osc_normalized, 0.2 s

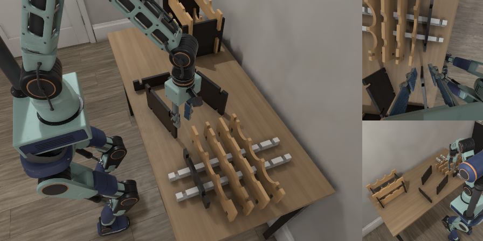R 405 -164 942, 0 0 -100, -92 -39 0, 38. Base. Camera 205 -662 1642, 22 56 -80, 93 -36 1

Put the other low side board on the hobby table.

[-0.002, -0.251, -0.034, 0.007, 0.002, -0.218, 0.44, 0.000, 0.000, 0.000]
